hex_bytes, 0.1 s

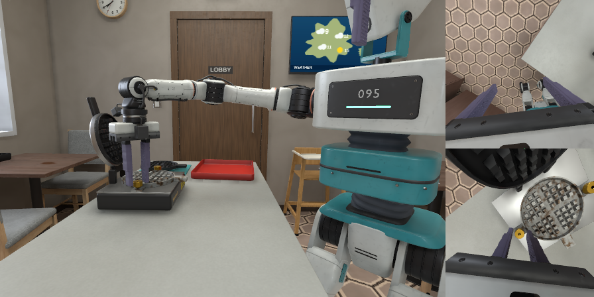R -245 200 690, 0 100 0, 69 0 73, 38. L 222 -97 282, 0 100 0, -67 0 74, 128. Base. Camera 290, 0 15 99, 100 -1 0

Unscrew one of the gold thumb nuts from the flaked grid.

7FC8028017FF802A83B43800800800800800800000800800800
